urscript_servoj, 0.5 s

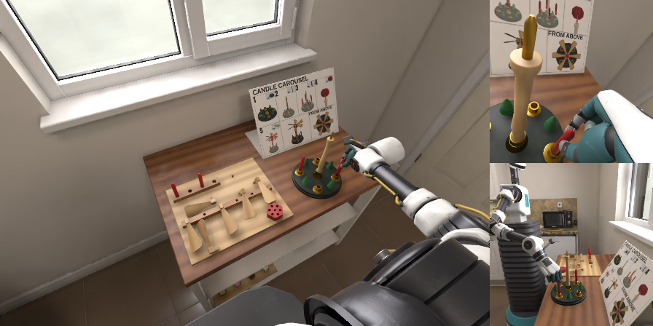R joints -6 55 73 43 -36 45, 403 -640 893, 19 17 -97, 70 -71 1, 2, tips 16 34 124, 16 58 126, 6 45 63, -10 43 56, -22 41 51. Torso joints 461. Base. Head -28 49. Camera 59 -43 1560, 58 -31 -75, -47 -88 0
servoj([-0.1031, 0.9567, 1.2815, 0.7542, -0.6330, 0.7773])
rq_move(250)
set_thumb([0.016, 0.034, 0.124])
set_index([0.016, 0.058, 0.126])
set_middle([0.006, 0.045, 0.063])
set_ring([-0.010, 0.043, 0.056])
set_little([-0.022, 0.041, 0.051])
set_torso([0.461])
set_base([0.000, 0.000, 0.0000])
set_head([-0.4865, 0.8499])

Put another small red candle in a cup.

servoj([-0.0896, 0.9244, 1.2516, 0.7266, -0.6113, 0.7580])
rq_move(255)
set_thumb([0.018, 0.046, 0.121])
set_index([0.018, 0.046, 0.122])
set_ring([-0.011, 0.043, 0.056])
set_little([-0.021, 0.040, 0.052])
set_base([0.000, 0.000, 0.0001])
